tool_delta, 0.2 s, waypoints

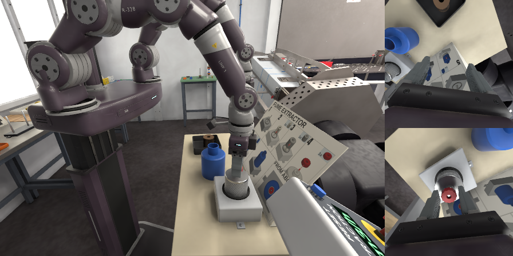R 124 349 464, -1 100 0, 33 0 94, 42. L 205 255 777, -1 100 -1, 74 1 68, 82. Base. Camera 1348, -2 41 91, 100 4 0

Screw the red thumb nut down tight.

R499500501500500449500 L500500500 B500500500
